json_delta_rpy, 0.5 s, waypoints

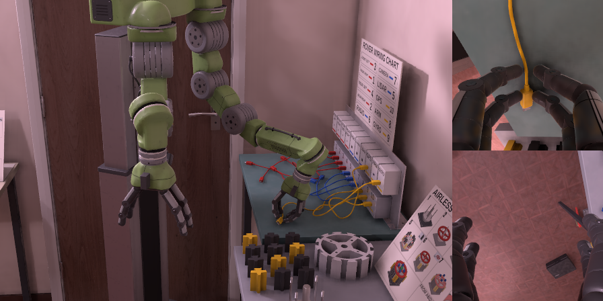R 296 -618 297, 0 0 -100, 100 7 0, 126, tips 18 -74 147, 18 74 147, -18 74 147, -18 -74 147. L 426 31 21, -33 0 -94, 94 -3 -33, 11, tips 19 14 147, 18 -14 147, -18 -14 146, -18 14 147. Base. Camera 847 -1629 918, -33 87 -37, 93 36 1

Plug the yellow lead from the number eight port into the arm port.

{"right": {"position": {"x": 0.4, "y": 0.0, "z": 0.0}, "rotation": {"roll": -0.1, "pitch": 0.0, "yaw": 0.0}}, "left": {"position": {"x": -1.9, "y": 0.6, "z": -3.0}, "rotation": {"roll": 0.0, "pitch": -4.6, "yaw": 0.0}, "thumb": {"thumb_x": 0.0, "thumb_y": 0.1, "thumb_z": 0.0}, "index": {"index_x": 0.0, "index_y": -0.1, "index_z": 0.8}, "middle": {"middle_x": 0.0, "middle_y": 1.8, "middle_z": -0.6}, "ring": {"ring_x": 0.0, "ring_y": -0.5, "ring_z": 0.5}}}
